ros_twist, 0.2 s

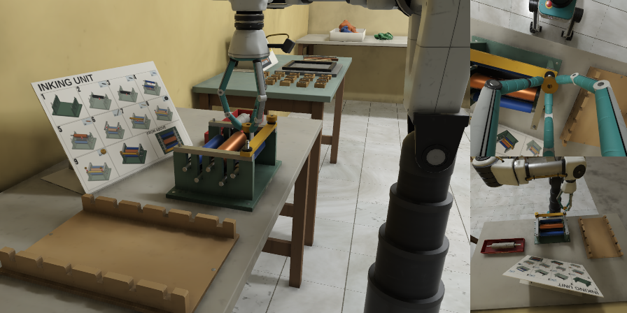R 376 2 193, 0 0 -100, 32 95 0, 23, tips 0 -16 199, 16 10 199, -16 9 198. Camera 179 836 457, 24 -90 -37, -97 -26 0

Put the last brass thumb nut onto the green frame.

twist: {linear: {x: -0.003, y: 0.003, z: -0.026}, angular: {x: 0.00, y: 0.00, z: 0.00}}
gripper: {position: 0.008}
thumb: {thumb_x: 0.000, thumb_y: 0.000, thumb_z: 0.000}
index: {index_x: 0.000, index_y: 0.000, index_z: 0.000}
middle: {middle_x: 0.000, middle_y: 0.000, middle_z: 0.000}
